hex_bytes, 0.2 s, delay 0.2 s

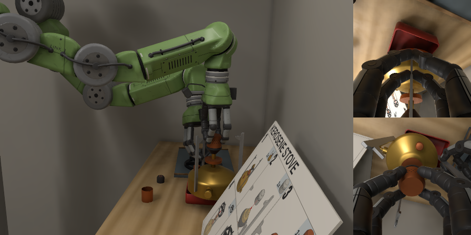R 105 245 838, 0 100 0, -17 0 98, 14, tips 20 -15 145, 18 15 146, -18 16 146, -18 -17 146. L 80 327 925, 11 93 -36, 96 0 28, 0, tips 19 4 145, 18 -6 146, -18 -7 146, -18 6 147. Base. Camera 427, 0 22 97, 100 -2 0

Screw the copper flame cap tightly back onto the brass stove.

80480D8057FC800C7CFF6800800800800800800800800800800800800800800800800800800FFF800800800800800800800800800800800800800800800
